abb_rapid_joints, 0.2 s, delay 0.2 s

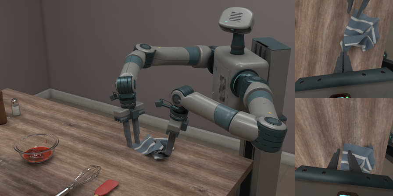R joints 101 -12 -99 62 -69 82 -48, 593 215 29, -9 9 -99, -87 -49 3, 30. L joints 96 75 -84 129 -83 86 28, 474 353 49, 15 -16 -98, -46 -89 8, 2. Torso joints 633. Camera 856 1739 888, -19 -90 -39, -98 21 0
T_ROB_R: MoveAbsJ [101.1,-11.6,-99.3,61.7,-68.6,81.5,-47.9], vmax, fine, tool0;
T_ROB_R: g_MoveTo 30.5;
T_ROB_L: MoveAbsJ [95.9,74.7,-84.0,128.9,-83.4,85.5,28.0], vmax, fine, tool0;
T_ROB_L: g_MoveTo 1.9;
Set_torso [633.2];

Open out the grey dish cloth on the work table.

T_ROB_R: MoveAbsJ [99.7,-11.7,-100.3,62.2,-69.3,80.7,-47.6], vmax, fine, tool0;
T_ROB_L: MoveAbsJ [95.9,74.7,-84.0,128.8,-83.4,85.5,28.0], vmax, fine, tool0;
T_ROB_L: g_MoveTo 2.4;
